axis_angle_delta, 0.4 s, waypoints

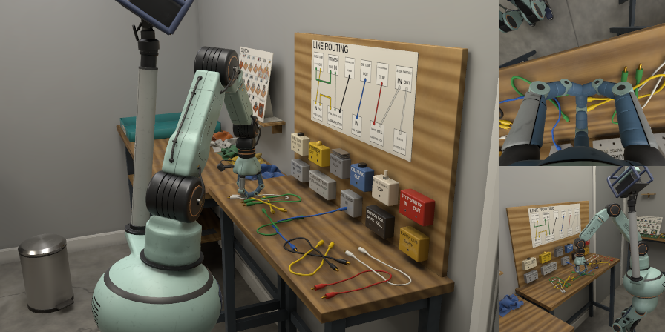R 297 356 72, 0 0 -100, 70 71 0, 0, tips 0 -6 132, 4 3 132, -6 3 132. Base. Camera -278 -1259 714, 33 90 -29, 94 -35 -2

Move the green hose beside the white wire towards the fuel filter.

position: 0.8 0.3 1.1; rotation: 0.00 0.00 1.00 21.9; gripper: 3.1; thumb: 0.0 -1.9 0.1; index: 1.6 0.9 0.0; middle: -1.5 0.9 0.1
